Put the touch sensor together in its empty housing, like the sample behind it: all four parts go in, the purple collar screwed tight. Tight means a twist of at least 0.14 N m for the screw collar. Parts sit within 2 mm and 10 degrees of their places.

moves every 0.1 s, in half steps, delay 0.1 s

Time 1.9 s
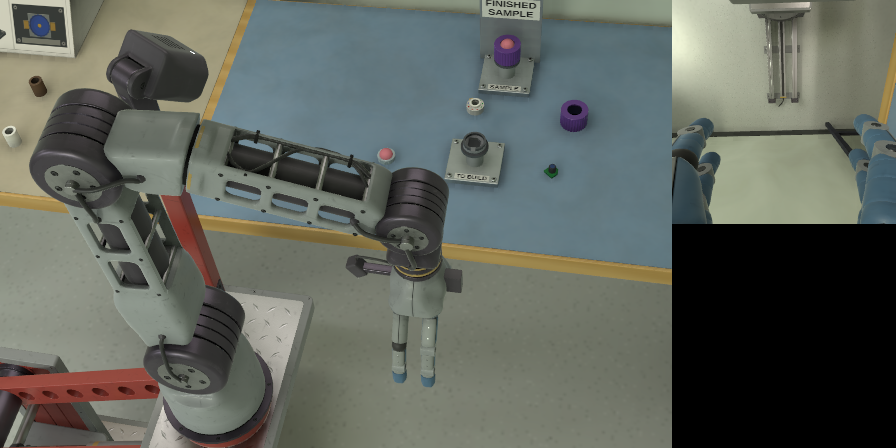C553 R498804433500600500522500598126t518426647i518574647m482574647r482426647e407724451

hold
R498494501
R496480502e496482502
R496464502e496464502
R498456501e500454500
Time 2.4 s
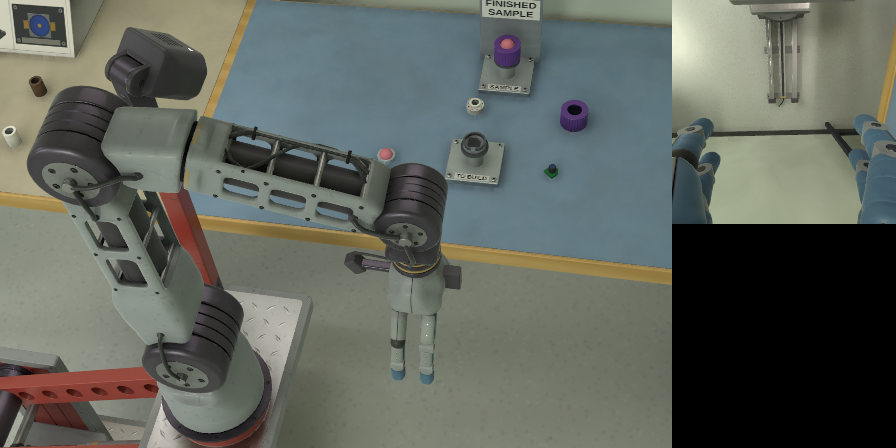C553 R497801434500600500522500598126t518426647i518574647m482574647r482426647e406723451

R502462499e503456501
R504474498e504466500
hold
R504500498
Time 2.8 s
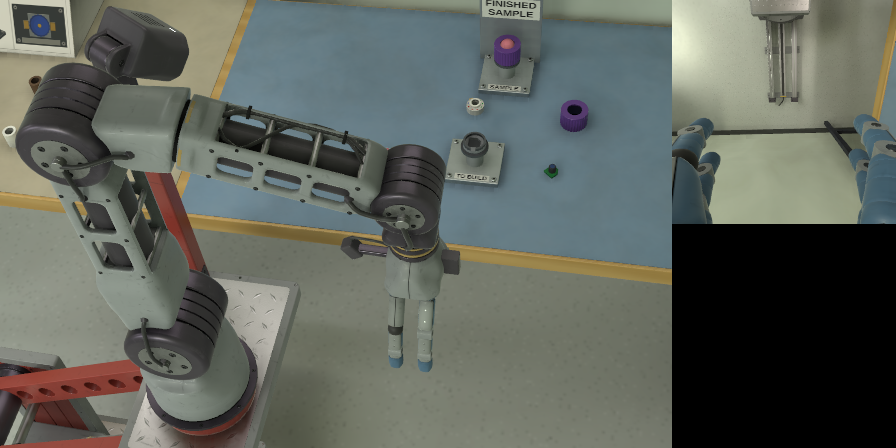C553 R498794433500600500522500598126t518426647i518574647m482574647r482426647e406714451

hold
hold
hold
B501500503
B507500513
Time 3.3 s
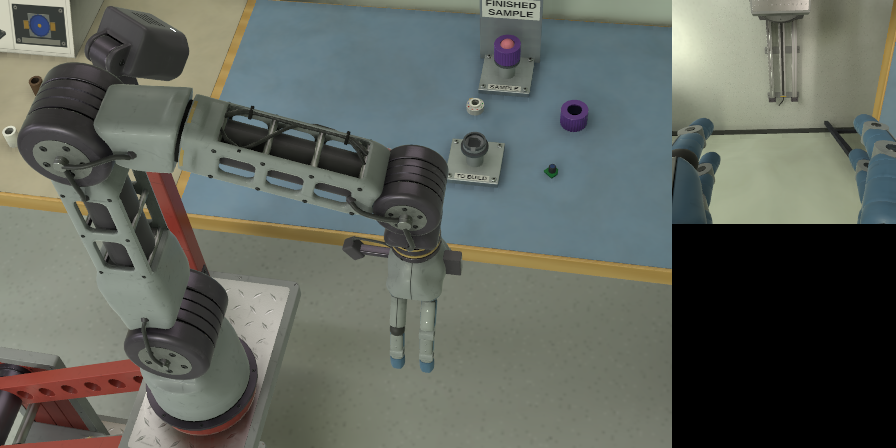C553 R498794433500600500522500598126t518426647i518574647m482574647r482426647e407714451

B515500530
B523500546
B529499559
B533497566
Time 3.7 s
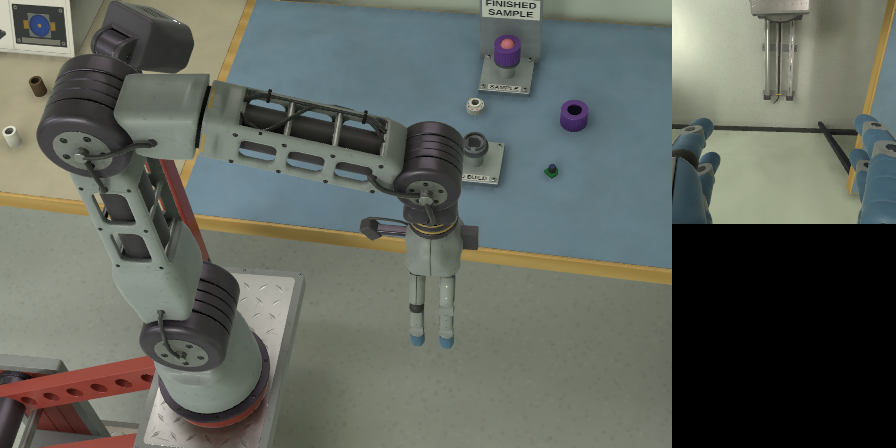C553 R505794444500600500514500599126t518426647i518574647m482574647r482426647e413714455

B534495567
B532495563
B526495554
B519494541
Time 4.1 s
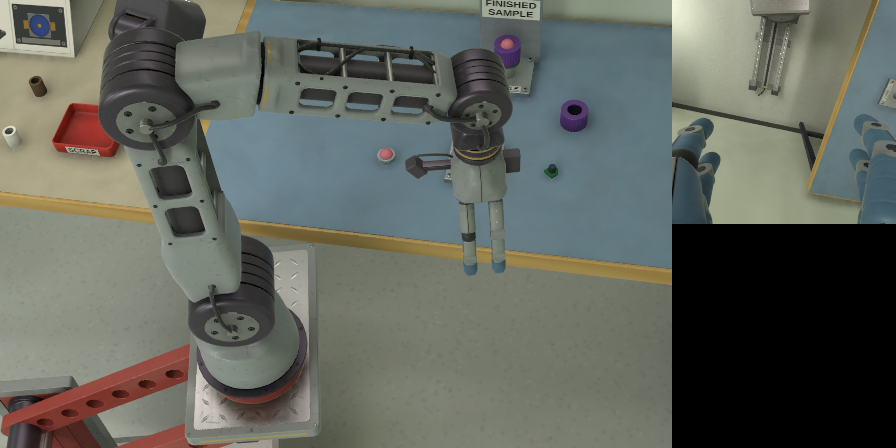C553 R520794471500600500495500600126t518426647i518574647m482574647r482426647e427714464

B510496523
hold
hold
hold
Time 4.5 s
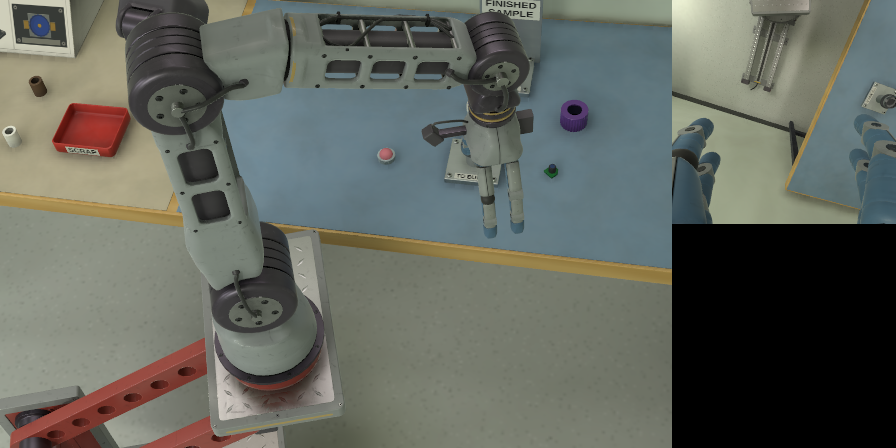C553 R524794483500600500487500599126t518426647i518574647m482574647r482426647e433714468

hold
hold
R505514513500496500500t500503500i500497500m500497500r500503500
R512532530500494500500t500507500i500494500m500494500r500506500
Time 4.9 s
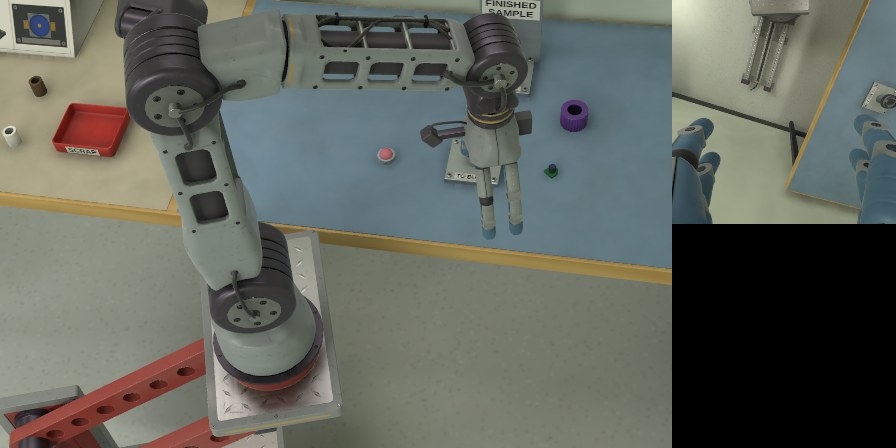C553 R524795482500600500487500599126t518426647i518574647m482574647r482426647e432714468

R521558552500488500500t500509500i500491500m500491500r500509500
R527576571500484500500t500510500i500490500m500490500r500510500
R532586582500482500500t500509500i500490500m500490500r500510500
R532588582502480499500t500507500i500490500m500490500r500510500
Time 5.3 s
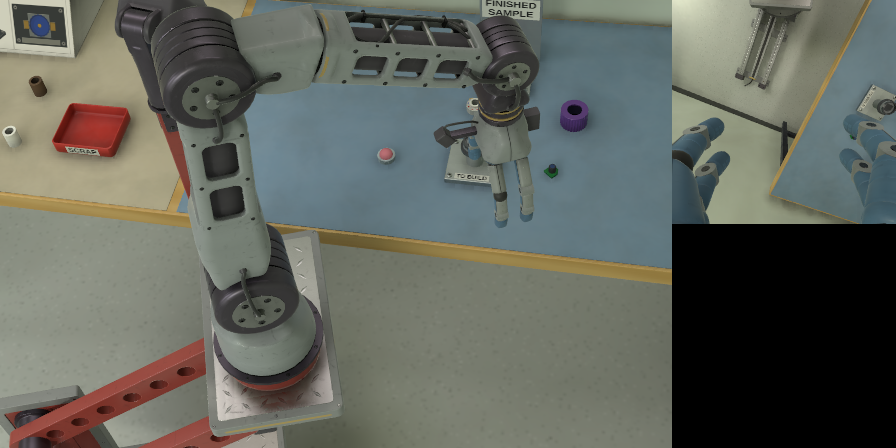C553 R529808495500600499478501597108t518438647i518562647m482562647r482438647e441714470

R534590581502480499500t500505500i500489500m500489500r500511500
R536590582502482499500t500505500i500489500m500489500r500511500
R534588583502482499500t500506500i500489500m500489500r500511500
R534588581502480499500t500507500i500489500m500489500r500511500
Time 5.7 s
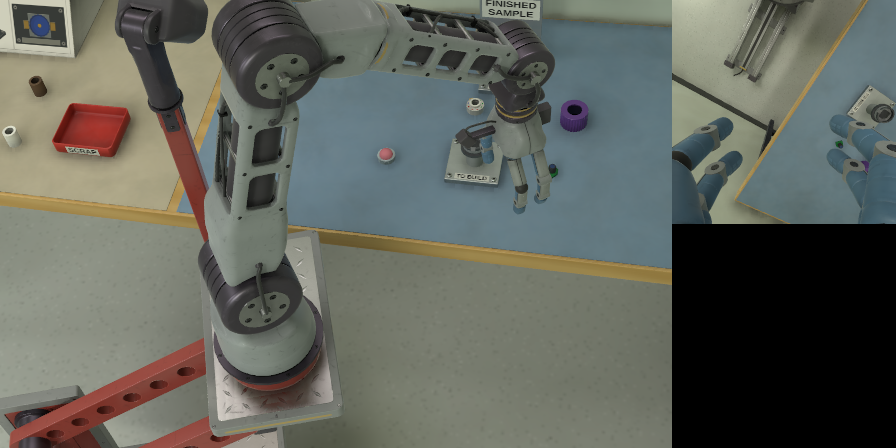C553 R536827512499600499464500593087t518446647i518549647m482549647r482451647e459717478

R531590580502480499500t500508500i500489500m500489500r500511500
R534592581501482497500t500508500i500489500m500489500r500511500
R534590581501482497500t500509500i500489500m500489500r500511500
R534590583502482499500t500509500i500488500m500488500r500512500
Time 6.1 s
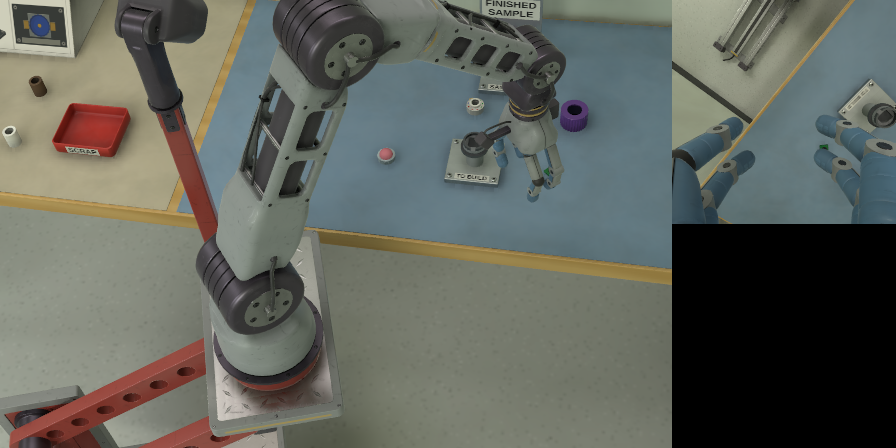C553 R543846529500600499451501587064t518456647i518536647m482536647r482464647e476725490

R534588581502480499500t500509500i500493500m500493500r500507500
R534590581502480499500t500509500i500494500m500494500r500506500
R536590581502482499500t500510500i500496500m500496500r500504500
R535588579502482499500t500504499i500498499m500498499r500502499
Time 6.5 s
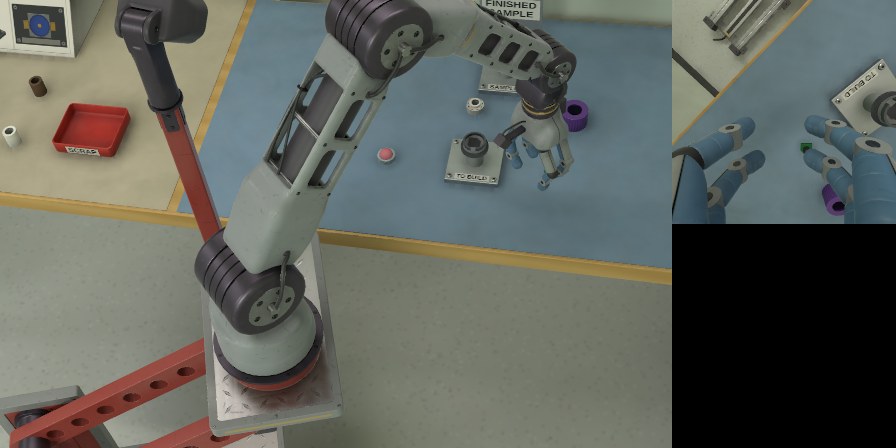C553 R550865547499600500439500580043t518467647i518526647m482526647r482474647e490737505

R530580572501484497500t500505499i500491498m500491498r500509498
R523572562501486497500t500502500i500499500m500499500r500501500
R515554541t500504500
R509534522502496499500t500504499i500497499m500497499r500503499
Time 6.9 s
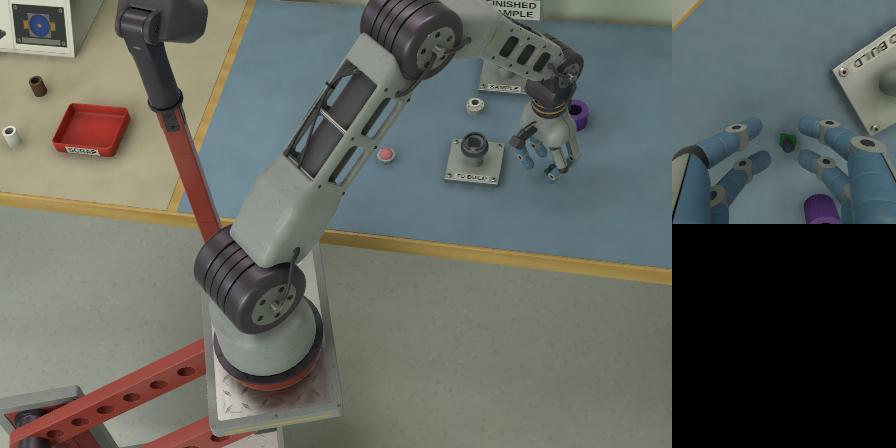C553 R555882561500600499431500572033t518473646i518522646m482522646r482478646e500753518

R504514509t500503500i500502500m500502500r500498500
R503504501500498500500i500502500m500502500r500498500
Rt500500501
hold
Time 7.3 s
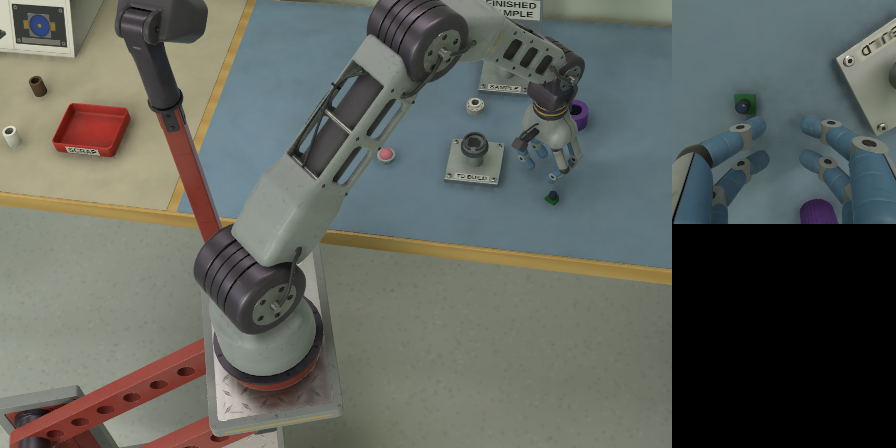C553 R556885563500600500430500571031t518476646i518523646m482523646r482477646e502757521

R499500498
R499494492
R498488479500498500500
R496490454500494500500
R497500434500490500500
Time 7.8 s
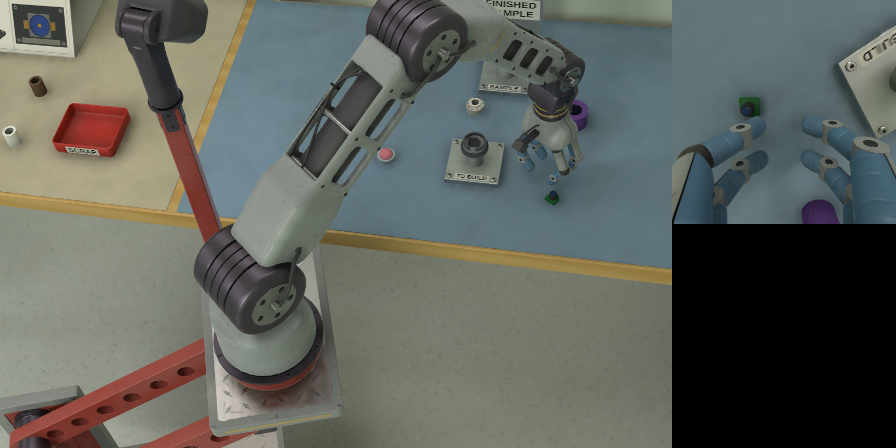C553 R556883560500600500430500571032t518476647i518524646m482524646r482476646e502755519

R496516432500490500500
R496528450500492500500
R499528470
R499520487500498500500
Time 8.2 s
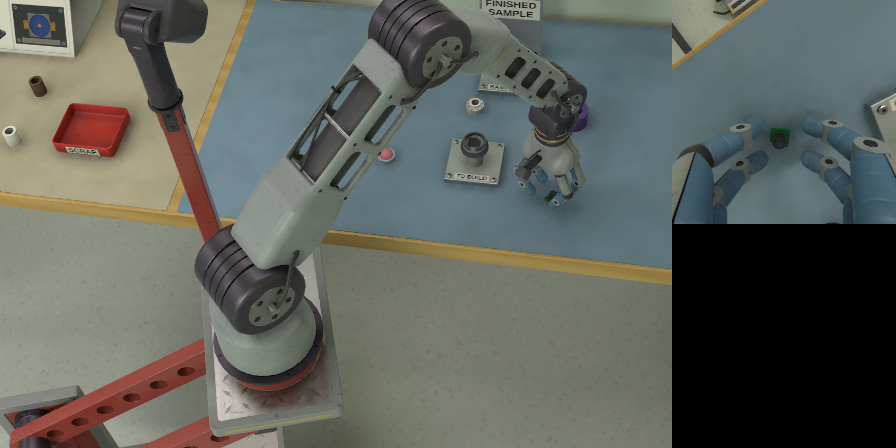C553 R555886548500600500425500566032t518476647i518524646m482524646r482476646e503752513

R500510496
R499504498
hold
hold
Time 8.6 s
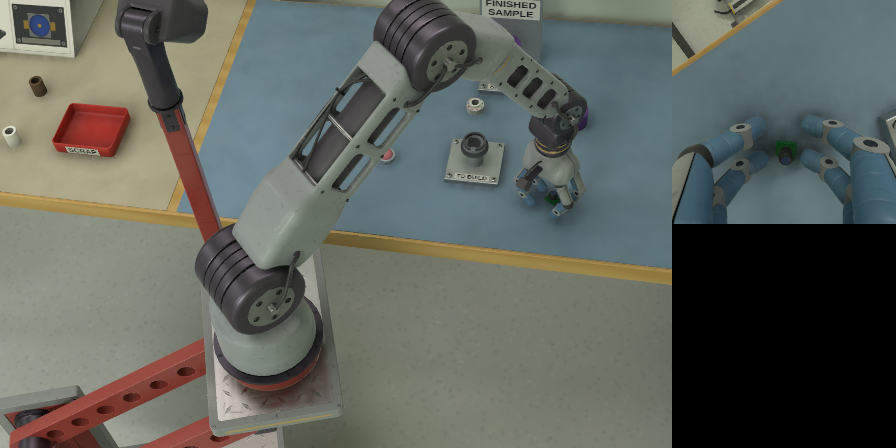C553 R555889546500600500424500566032t518476647i518524646m482524646r482476646e505753513

Rm500495501r500505501
Rm500491498r500508498
Rm500491498r500509498
Rm500491497r500509497
Rm500492498r500508498
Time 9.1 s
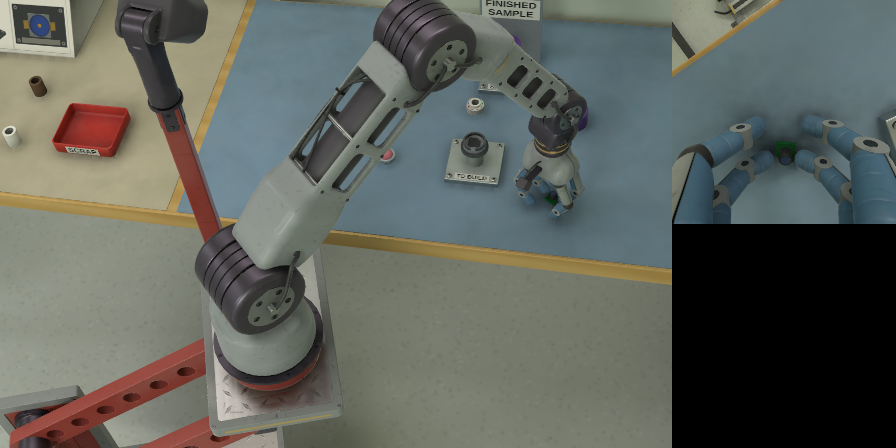C553 R555889546500600500424500566032t518476647i518524646m482517645r482483645e505753513

Rm500493498r500507498
Rm500492498r500507498
Rr500507498
hold
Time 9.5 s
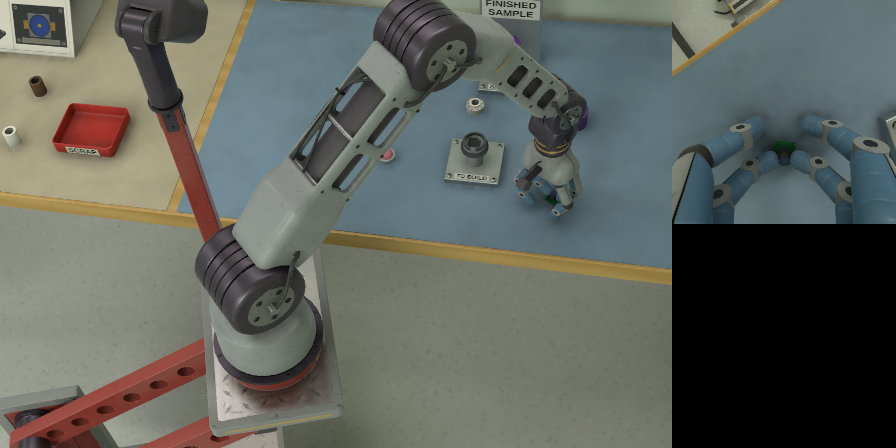C553 R555889546500600500424500566032t518476647i518524646m482513645r482487644e505753513

Rr500508497
Rm500493497
hold
R498498501
R493486505500496500500
R485468511500492500500
